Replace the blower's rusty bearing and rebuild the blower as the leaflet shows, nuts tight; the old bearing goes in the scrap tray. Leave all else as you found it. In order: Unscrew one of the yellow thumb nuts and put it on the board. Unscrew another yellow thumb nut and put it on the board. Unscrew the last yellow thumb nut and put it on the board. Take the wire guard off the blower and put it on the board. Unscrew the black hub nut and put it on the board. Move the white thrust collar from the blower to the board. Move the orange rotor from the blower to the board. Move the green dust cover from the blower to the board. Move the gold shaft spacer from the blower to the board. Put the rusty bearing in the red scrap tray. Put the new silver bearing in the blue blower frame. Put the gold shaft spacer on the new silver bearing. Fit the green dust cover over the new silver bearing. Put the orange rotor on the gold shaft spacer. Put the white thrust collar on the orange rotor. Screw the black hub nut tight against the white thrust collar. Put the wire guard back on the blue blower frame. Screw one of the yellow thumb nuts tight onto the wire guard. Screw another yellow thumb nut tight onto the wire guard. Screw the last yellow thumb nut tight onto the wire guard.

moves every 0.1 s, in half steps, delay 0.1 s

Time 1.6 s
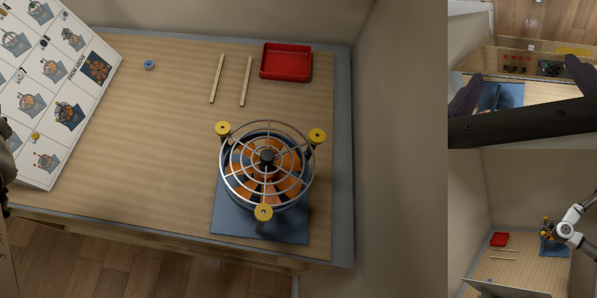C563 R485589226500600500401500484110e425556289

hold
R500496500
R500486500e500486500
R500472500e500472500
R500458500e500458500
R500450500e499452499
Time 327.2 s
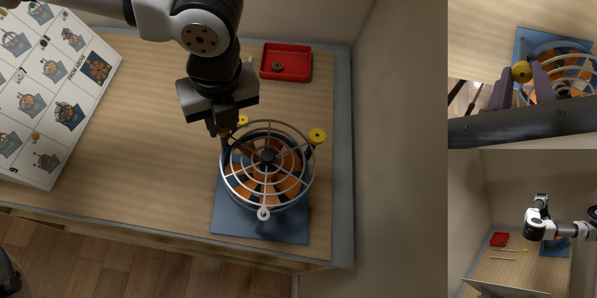C563 R495607312499600500600501507026e406538322

R501500502500626500500
R501500502500624500500e499540511
R501498502500624500500
R501498502500624500500
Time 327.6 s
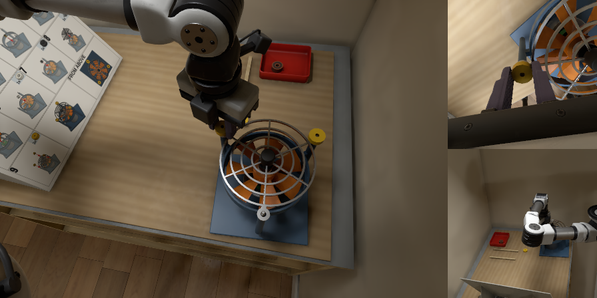C563 R495608312500600500561500421026e405546324

R503498501500624500500
R503498501500624500500
R503498501500624500500
R503498501500624500500e502530506
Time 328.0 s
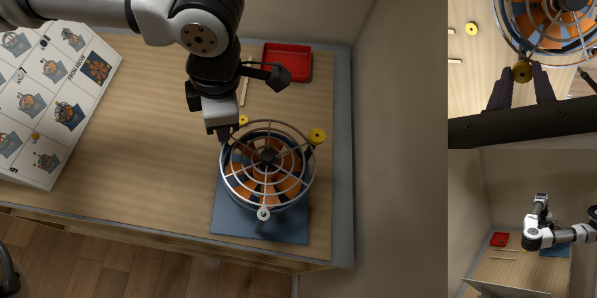C563 R495608312500600501480500402026e406551325

R503498501500624500500
R503498501500624500500
R502498499500624500500
R502498499500624500500
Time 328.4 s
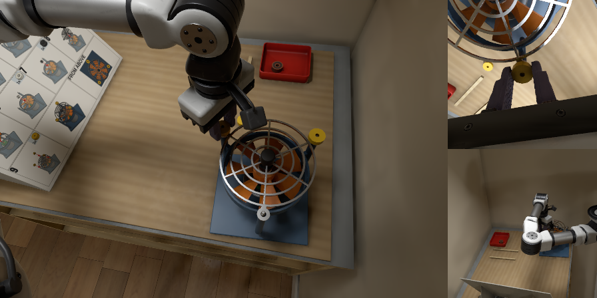C563 R495608312500600501418500442026e406556326

R502498499500624500500
R502498499500624500500e508528504
R503498501500624500500
R503498501500624500500
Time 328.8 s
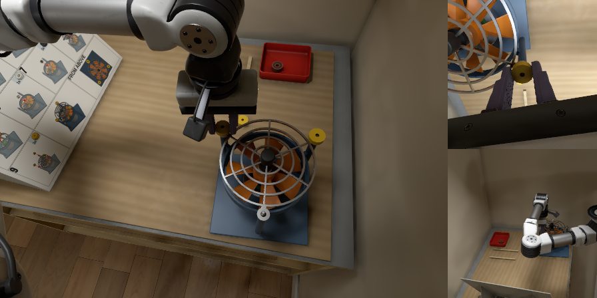C563 R495608312500600500403500525026e407561327

R502498499500622500500e497482499
R502498499500622500500
R502498499500616500515
R500498500500576500509
